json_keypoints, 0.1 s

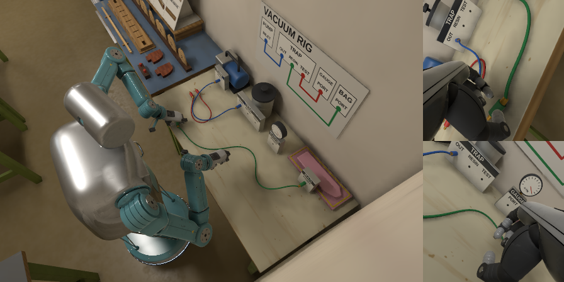R 432 -127 93, 12 0 -99, 99 2 12, 14, tips 17 26 106, 17 68 108, 6 43 74. L 380 219 13, 8 19 -98, -93 37 0, 14, tips 17 -26 106, 17 -68 108, 7 -43 74. Base. Camera 197 -573 1179, 21 45 -87, 86 -51 -6
{"right": {"points": [417.0, -127.9, 211.8, 414.5, -127.7, 90.6, 448.5, -127.0, 94.7], "thumb": [16.8, 26.4, 106.0], "index": [17.1, 67.9, 107.6], "middle": [6.5, 43.4, 74.0]}, "left": {"points": [370.4, 195.8, 130.6, 363.9, 225.3, 13.2, 395.6, 212.5, 13.2], "thumb": [17.0, -26.2, 106.0], "index": [17.1, -67.6, 107.8], "middle": [6.5, -43.3, 73.9]}, "base": [0.0, 0.0, 0.000]}

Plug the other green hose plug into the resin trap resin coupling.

{"right": {"points": [416.9, -127.8, 212.4, 414.8, -127.6, 91.2, 448.4, -126.9, 95.3], "thumb": [16.8, 26.0, 106.2], "index": [17.7, 68.4, 107.6], "middle": [6.5, 43.3, 73.4]}, "left": {"points": [370.4, 195.9, 124.6, 363.8, 225.4, 7.2, 395.7, 212.5, 7.2], "index": [17.4, -68.2, 107.7], "middle": [6.5, -43.2, 73.3]}, "base": [0.1, -0.1, 0.000]}
